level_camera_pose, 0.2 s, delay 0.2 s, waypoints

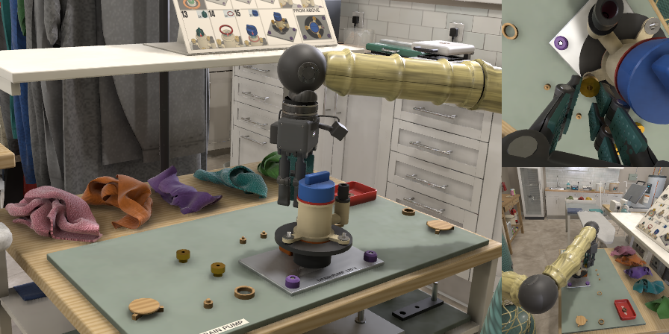R 95 410 1158, 0 100 0, -37 0 -93, 22. Camera 533, 1 30 95, 100 -3 0
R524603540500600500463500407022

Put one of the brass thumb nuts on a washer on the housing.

R524603539500600500463500407016
